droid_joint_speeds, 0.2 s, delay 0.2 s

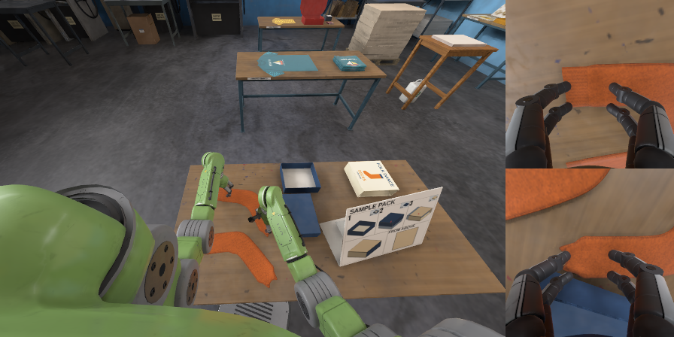R joints -37 -4 31 72 138 122 131, 402 48 39, 0 0 -100, 71 71 0, 55, tips 18 -36 146, 18 36 147, -18 36 147, -18 -36 147. L joints 16 -3 41 57 38 -116 120, 494 319 39, 0 0 -100, 13 -99 0, 55, tips 18 36 146, 18 -36 146, -18 -36 146, -18 36 146. Torso joints 816. Base. Camera 105 24 836, 58 18 -79, 30 -96 0

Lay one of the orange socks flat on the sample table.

[-0.01, 0.11, -0.12, -0.09, 0.09, -0.16, 0.11, 0.56, 0.000, 0.000, 0.000, 0.000, 0.000, 0.000, 0.000, 0.000, 0.000, 0.000, 0.000, 0.000, -0.02, 0.03, -0.09, -0.04, -0.08, 0.15, -0.06, 0.56, 0.000, 0.000, 0.000, 0.000, 0.000, 0.000, 0.000, 0.000, 0.000, 0.000, 0.000, 0.000, 0.000, 0.000, 0.000, 0.00]
